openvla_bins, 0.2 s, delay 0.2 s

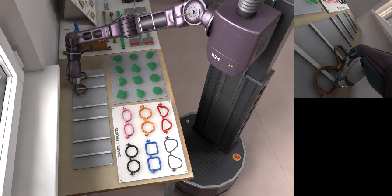R -328 -77 1398, -19 60 78, 15 80 -58, 20, tips 14 17 90, 14 63 92, 6 37 63, -8 34 55, -18 33 50. Base. Camera 1119, 1 -58 -82

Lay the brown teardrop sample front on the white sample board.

128 129 129 128 128 128 65 128 128 128 128 128 128 128 128 128 128 128 128 128 128 128 128 128 128
